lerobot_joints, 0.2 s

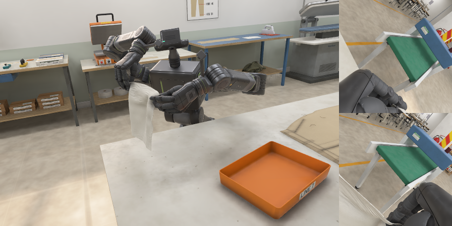R joints 146 3 -98 68 -95 90 -100, 594 23 1122, 18 -1 -98, 94 -30 17, 0, tips 15 42 125, 23 49 125, 6 46 126, -13 47 122, -28 49 109. L joints 121 50 -88 72 131 -45 61, 681 193 1121, 8 -98 -19, -95 -13 28, 0, tips 16 -45 125, 25 -54 127, 4 -51 126, -13 -47 121, -28 -48 109. Torso joints 143. Camera 1380 584 1407, -83 -40 -39, -42 91 -6
{"right_j1.pos": 145.6, "right_j2.pos": 3.4, "right_j3.pos": -98.4, "right_j4.pos": 68.3, "right_j5.pos": -94.7, "right_j6.pos": 90.5, "right_j7.pos": -100.5, "right_grip.pos": 0, "right_thumb_x.pos": 15.5, "right_thumb_y.pos": 42.1, "right_thumb_z.pos": 124.6, "right_index_x.pos": 22.9, "right_index_y.pos": 49.4, "right_index_z.pos": 125.4, "right_middle_x.pos": 5.9, "right_middle_y.pos": 46.3, "right_middle_z.pos": 125.6, "right_ring_x.pos": -12.6, "right_ring_y.pos": 46.6, "right_ring_z.pos": 122.0, "right_little_x.pos": -28.0, "right_little_y.pos": 48.8, "right_little_z.pos": 109.0, "left_j1.pos": 121.3, "left_j2.pos": 50.3, "left_j3.pos": -88.3, "left_j4.pos": 71.8, "left_j5.pos": 131.4, "left_j6.pos": -44.8, "left_j7.pos": 61.4, "left_grip.pos": 0, "left_thumb_x.pos": 16.4, "left_thumb_y.pos": -44.5, "left_thumb_z.pos": 125.2, "left_index_x.pos": 25.1, "left_index_y.pos": -54.4, "left_index_z.pos": 126.9, "left_middle_x.pos": 4.0, "left_middle_y.pos": -51.0, "left_middle_z.pos": 125.5, "left_ring_x.pos": -12.9, "left_ring_y.pos": -47.1, "left_ring_z.pos": 121.5, "left_little_x.pos": -27.9, "left_little_y.pos": -48.4, "left_little_z.pos": 109.0, "t1.pos": 142.6}

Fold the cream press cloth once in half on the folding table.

{"right_j1.pos": 145.6, "right_j2.pos": 3.5, "right_j3.pos": -98.3, "right_j4.pos": 68.4, "right_j5.pos": -94.7, "right_j6.pos": 90.5, "right_j7.pos": -100.4, "right_grip.pos": 0, "right_thumb_x.pos": 19.2, "right_thumb_y.pos": 72.5, "right_thumb_z.pos": 109.5, "right_index_x.pos": 18.8, "right_index_y.pos": 33.0, "right_index_z.pos": 117.7, "right_middle_x.pos": 4.8, "right_middle_y.pos": 38.5, "right_middle_z.pos": 120.9, "right_ring_x.pos": -12.6, "right_ring_y.pos": 46.5, "right_ring_z.pos": 122.0, "right_little_x.pos": -27.9, "right_little_y.pos": 48.7, "right_little_z.pos": 109.0, "left_j1.pos": 121.3, "left_j2.pos": 50.3, "left_j3.pos": -88.2, "left_j4.pos": 71.7, "left_j5.pos": 131.4, "left_j6.pos": -44.9, "left_j7.pos": 61.4, "left_grip.pos": 0, "left_thumb_x.pos": 18.7, "left_thumb_y.pos": -78.6, "left_thumb_z.pos": 109.1, "left_index_x.pos": 18.8, "left_index_y.pos": -33.8, "left_index_z.pos": 117.9, "left_middle_x.pos": 4.7, "left_middle_y.pos": -41.8, "left_middle_z.pos": 120.7, "left_ring_x.pos": -12.9, "left_ring_y.pos": -47.6, "left_ring_z.pos": 121.4, "left_little_x.pos": -27.9, "left_little_y.pos": -48.4, "left_little_z.pos": 109.0, "t1.pos": 142.6}
